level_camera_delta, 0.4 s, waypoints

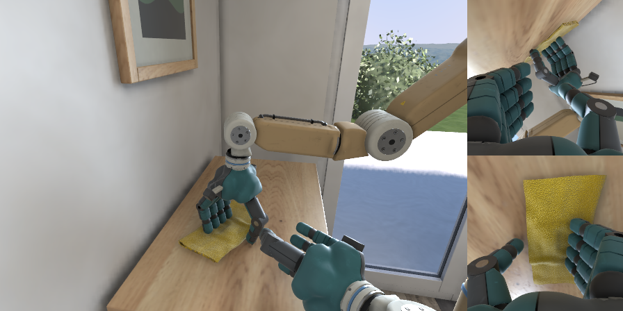R 1 444 597, -4 100 2, -80 -5 60, 83, tips 0 -55 180, 43 54 184, 14 54 184, -14 54 184, -43 54 184. L 100 371 439, -40 21 89, -80 -56 -23, 49, tips 0 39 180, 43 -36 184, 14 -36 184, -14 -36 184, -43 -36 184. Camera 1423, 0 38 93, 100 0 0

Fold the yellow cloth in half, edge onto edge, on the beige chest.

R498501502500500500491t500504500i500495500m500495500r500495500l500495500 L500500500500500500501t500501500i500500500m500500500r500500500l500500500
